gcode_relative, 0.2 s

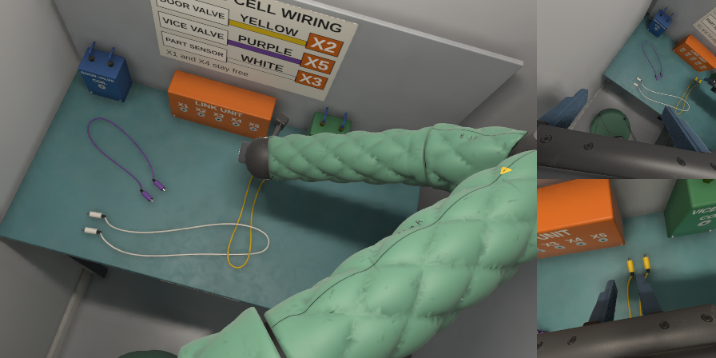R 463 -653 121, 35 -26 -90, -63 -78 -1, 30. L 467 -29 528, 36 -24 -90, -36 -93 11, 110. Camera 132 -349 1106, 25 -27 -93, -49 -87 12

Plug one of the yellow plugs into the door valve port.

T1 G91 G1 X-2.6 Y-2.3 Z-5.6 A-0.6 B-0.5 C-0.7 S30.0
T2 G91 G1 X-0.5 Y-0.1 Z0.2
